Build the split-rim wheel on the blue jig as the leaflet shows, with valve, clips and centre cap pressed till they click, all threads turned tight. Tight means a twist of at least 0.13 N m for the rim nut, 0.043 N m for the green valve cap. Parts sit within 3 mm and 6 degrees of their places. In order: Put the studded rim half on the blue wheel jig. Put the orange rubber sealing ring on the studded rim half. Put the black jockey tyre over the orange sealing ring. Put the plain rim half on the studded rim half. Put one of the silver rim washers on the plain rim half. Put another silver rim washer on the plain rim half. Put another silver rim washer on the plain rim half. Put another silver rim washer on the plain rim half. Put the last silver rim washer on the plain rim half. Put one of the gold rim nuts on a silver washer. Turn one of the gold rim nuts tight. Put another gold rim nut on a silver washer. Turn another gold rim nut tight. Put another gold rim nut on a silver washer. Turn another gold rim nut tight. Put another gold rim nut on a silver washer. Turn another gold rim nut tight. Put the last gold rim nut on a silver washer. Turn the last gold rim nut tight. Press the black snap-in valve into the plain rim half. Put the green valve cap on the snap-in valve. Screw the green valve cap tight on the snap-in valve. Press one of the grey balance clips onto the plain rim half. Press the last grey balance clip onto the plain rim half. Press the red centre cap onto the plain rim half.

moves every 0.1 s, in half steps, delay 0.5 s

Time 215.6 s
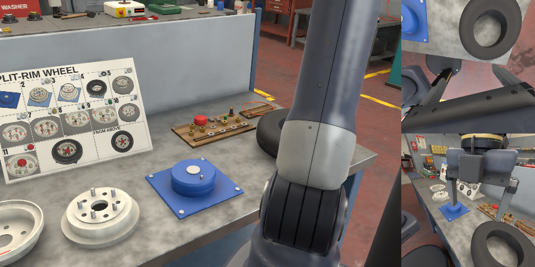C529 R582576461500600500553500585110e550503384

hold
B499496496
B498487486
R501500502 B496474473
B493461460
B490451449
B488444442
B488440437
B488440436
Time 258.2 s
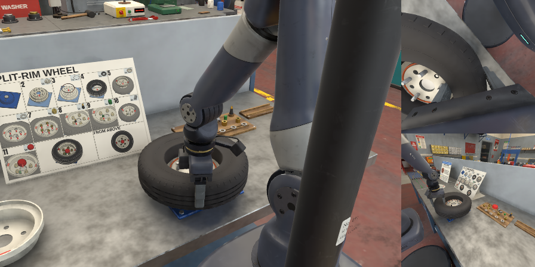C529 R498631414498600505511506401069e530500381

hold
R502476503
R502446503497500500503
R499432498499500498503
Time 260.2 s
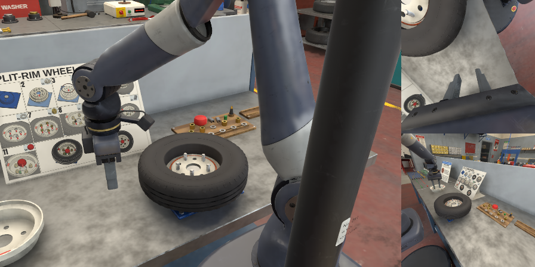C529 R449614403499600503531503405036e512505378

R416512478498490501494
R422516479500490500500
R424518482500490500500
R427524483498490501500
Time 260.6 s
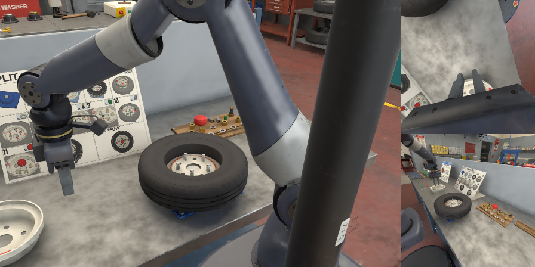C529 R427616397500600501539501408022e497513379

R435532484498492501497
R454534489500494503504
R474534495
R490520500
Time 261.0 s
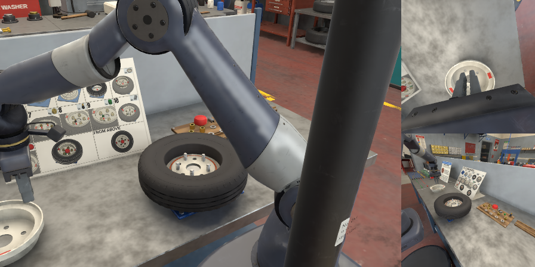C529 R408619393501600500547500412010e483524378

hold
R503498500500500500500
hold
hold
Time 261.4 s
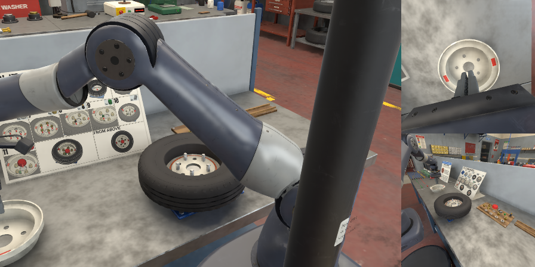C529 R393625390501600500552500415004e472536377

hold
hold
R503496498
hold
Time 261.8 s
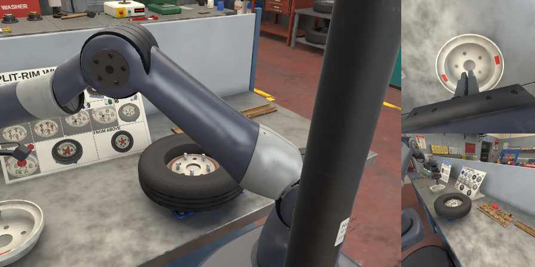C529 R392628389500600500553500415004e470538378

hold
hold
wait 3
R503518498
R502540496
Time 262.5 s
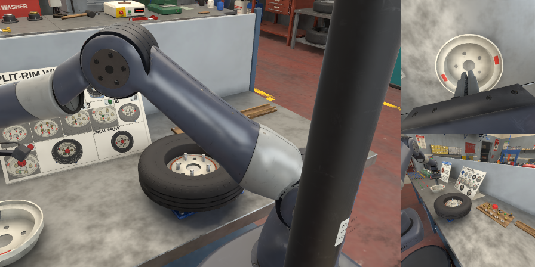C529 R392628389500600500553500415004e470538377

R504554495
R505556496
R503546498
R500536497
R500524497
R502516499500500500522
R503508500
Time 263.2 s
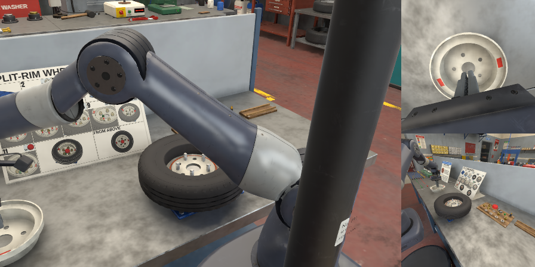C529 R392636389501600500553500415004e468541377

R503502500
hold
hold
hold
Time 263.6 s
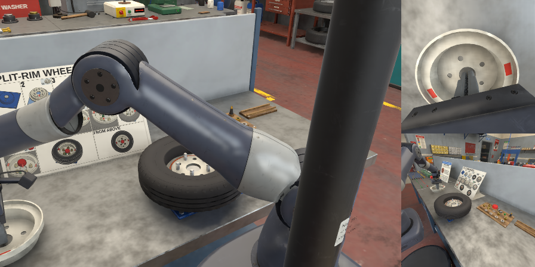C529 R392644388500600500553500415004e466545377

hold
hold
hold
hold
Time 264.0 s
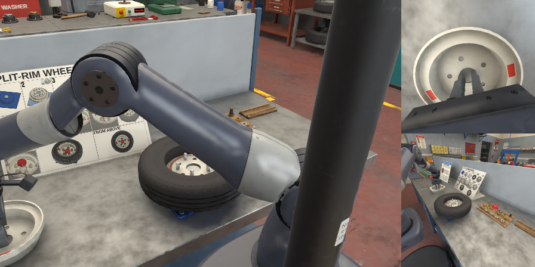C529 R392645388500600500553500415017e465546378

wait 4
R503474500
R507446502500500500500
R517416510500494503500
R534406519500486500500
R556414531500476500500
R575432539500468500500
R584448544500464500500
R586460548500464500500
R589470548500464500500
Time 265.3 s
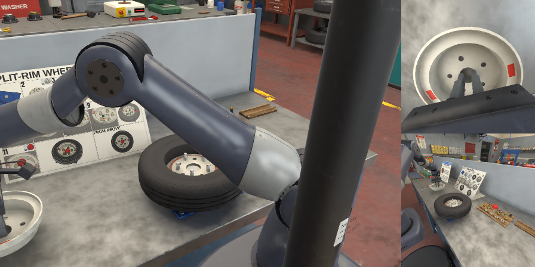C529 R394636389500600500554500416017e469540378

R588478544500466500500
R590486542500466500500
R588490544502464499500
R585492543502464499500
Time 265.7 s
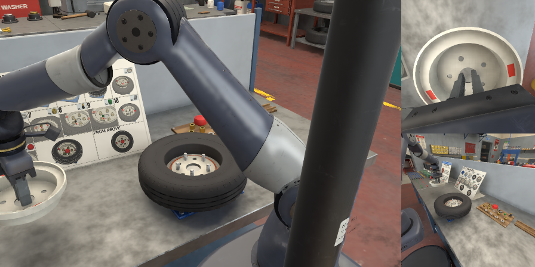C529 R408621397500600500572500430017e482525380

R587492542499464498500
R587492542499464498500
R587492545500464500500
R588494546502466499500
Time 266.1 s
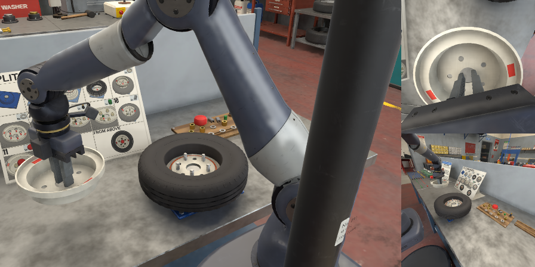C529 R427617407499600500588500452017e496514383

R589494548502466499500
R588494544500464500500
R585494543500464500500
R585496543502466499500
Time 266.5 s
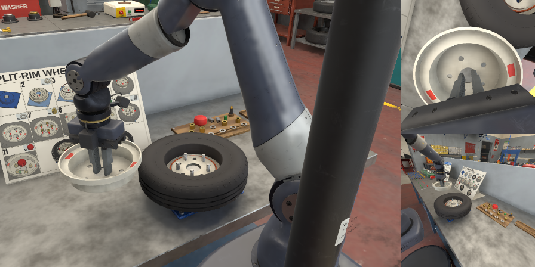C529 R445616416500600500598500478017e507508385

R583498543502466499500
R580502540500468500500
R575506536499470498500
R568508534500472497500
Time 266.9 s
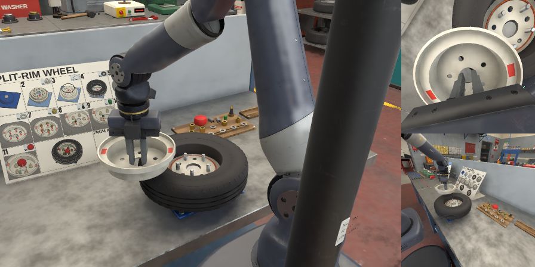C529 R464616426500600500600500505018e518504386

R557512529502474499500
R539518518500484500500
R519522508500492500500
R507514502
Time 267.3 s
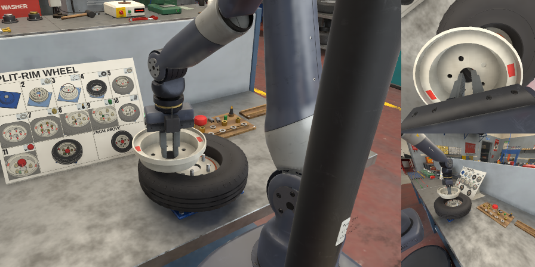C529 R482616435499600500595501531018e526502387

hold
hold
hold
hold
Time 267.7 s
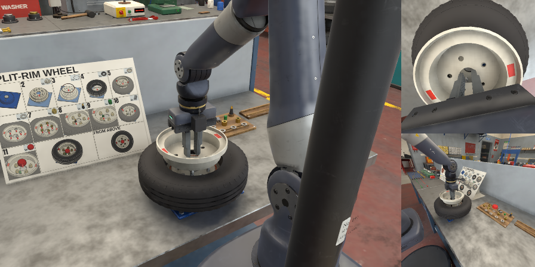C529 R494620440500600500588500548018e529502390

hold
hold
hold
hold
hold
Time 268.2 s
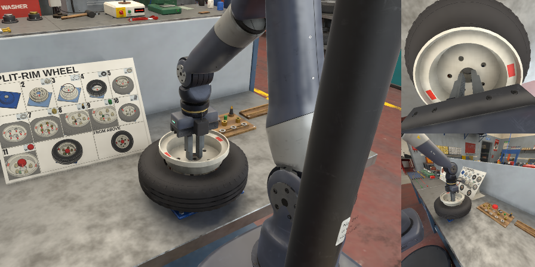C529 R495622441500600500587500549018e528503392

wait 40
R500502503
R498508507
R498512504
R500516500
R502518499
R502520499
R502518499
R502516499
R503508498
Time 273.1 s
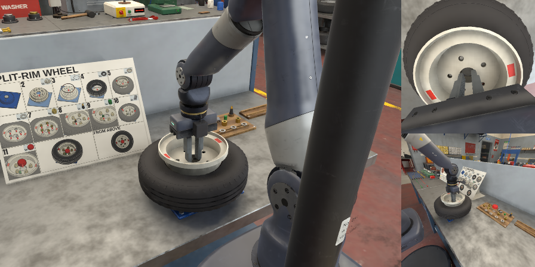C529 R494624442500600500587500549018e527504393

hold
hold
hold
hold
